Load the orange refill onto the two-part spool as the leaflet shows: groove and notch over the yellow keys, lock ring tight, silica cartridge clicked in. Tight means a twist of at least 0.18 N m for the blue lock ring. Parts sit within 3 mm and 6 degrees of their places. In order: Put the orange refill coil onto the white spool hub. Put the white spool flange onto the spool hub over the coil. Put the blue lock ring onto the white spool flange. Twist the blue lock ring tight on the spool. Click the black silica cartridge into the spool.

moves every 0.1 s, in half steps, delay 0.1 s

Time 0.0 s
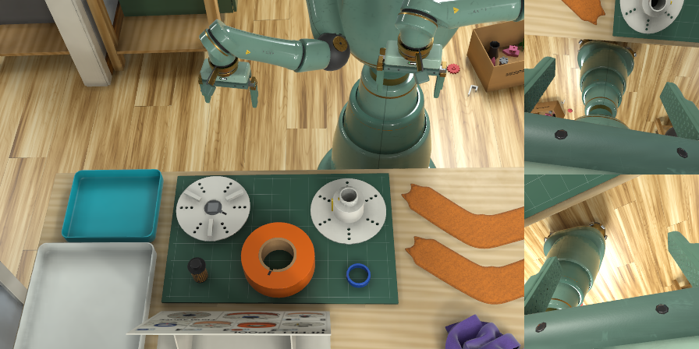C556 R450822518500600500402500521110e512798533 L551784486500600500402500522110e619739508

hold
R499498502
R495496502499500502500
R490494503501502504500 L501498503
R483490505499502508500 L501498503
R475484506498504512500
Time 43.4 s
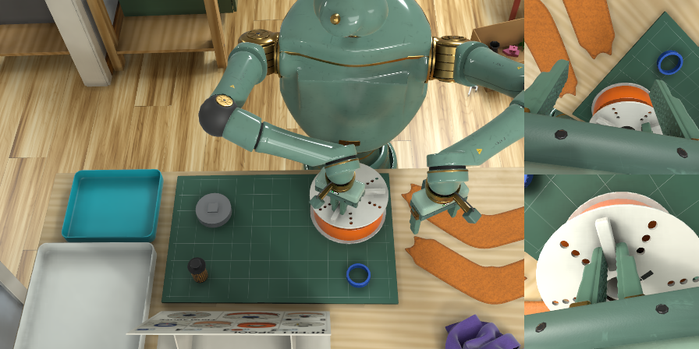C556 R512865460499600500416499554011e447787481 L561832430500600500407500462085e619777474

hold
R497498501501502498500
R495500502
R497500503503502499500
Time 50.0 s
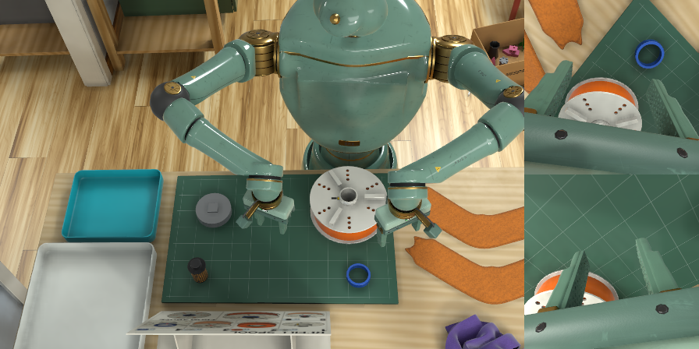C556 R468857446500600500411500545050e417790496 L541842428500600500408500461078e604780466

R418500473499496502500 L451552494499498502500
R421500472500496500500 L454552492
R425498474500496500500 L458550494
R424500475499496502500 L463552496498498499500
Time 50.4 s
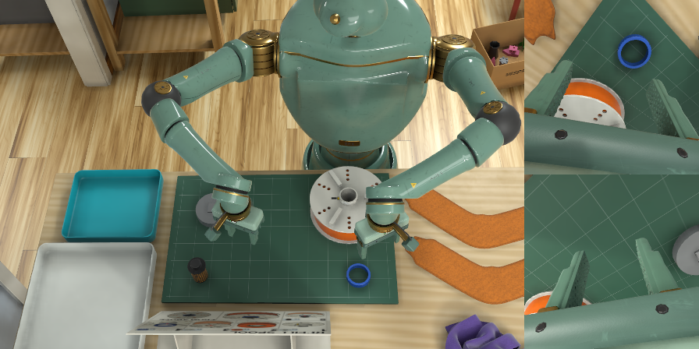C556 R451857440500600500410500543050e411794501 L531853427500600501408500460078e594786462

R420504474499496502500 L468556495
R419504472499494502500 L472562495499498502500
R423504471 L474564495499498502500
R435502473499496502500 L480558497
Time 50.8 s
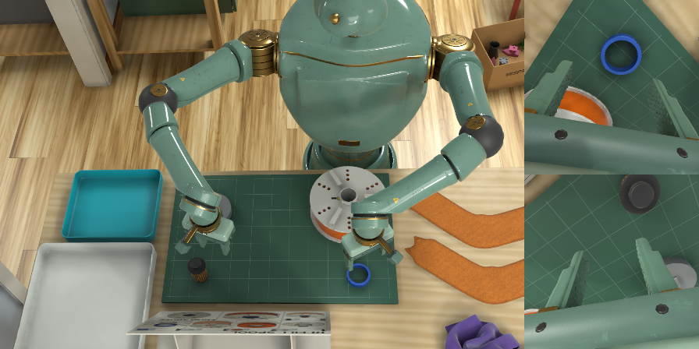C556 R431858433500600500408500539050e408799503 L523868425500600500409500458078e585795459

R448500480 L486548497
R463500485 L492536497
R476500490500498500500 L496522499
R489500496 L498510499500498500500
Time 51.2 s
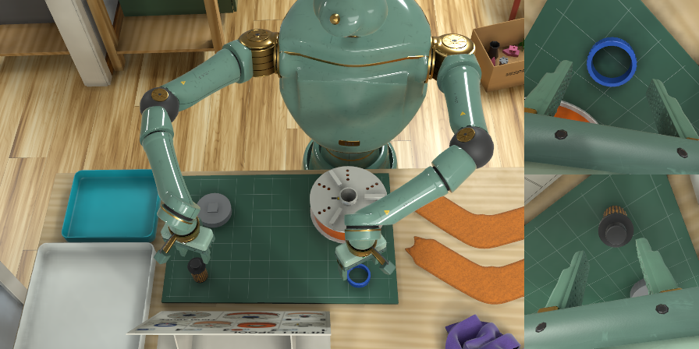C556 R422858429500600500407500537050e409801501 L521876424500600500409500458078e582801458

hold
R500498500
R500498500 L501498503
hold
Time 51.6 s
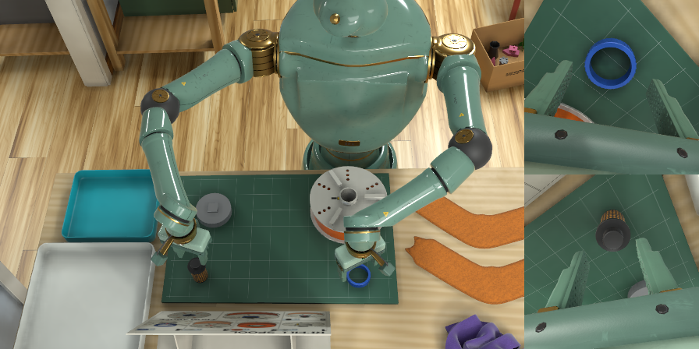C556 R422858429500600500407500537050e409801501 L521877424500600500410500457078e582801458

L500500500500500500494
L500502500
L502506501
L502512501
